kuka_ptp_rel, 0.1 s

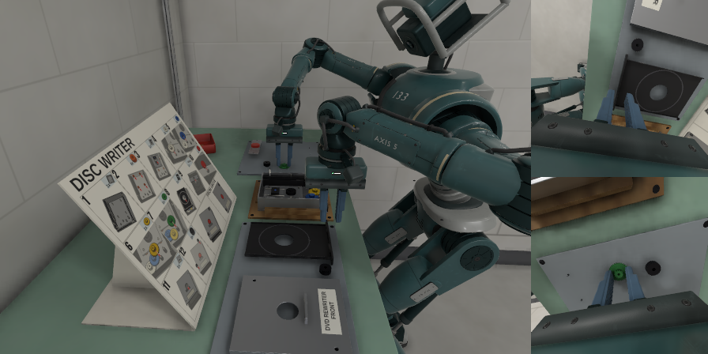R joints 113 22 -114 105 -72 70 -15, 415 -56 17, 1 0 -100, 100 1 1, 22. L joints -27 96 42 131 103 -97 -44, 306 339 76, 0 0 -100, 100 1 0, 19. Torso joints 302. Base. Camera 385 914 448, 8 -89 -45, -100 -9 -1

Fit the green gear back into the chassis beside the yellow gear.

R: PTP_REL {A1 -0.13, A2 -0.03, A3 -0.06, A4 -0.10, A5 -0.10, A6 -0.07, A7 -0.06}
L: PTP_REL {A1 -0.03, A2 0.07, A3 -0.01, A4 -0.06, A5 0.03, A6 0.04, A7 -0.02}
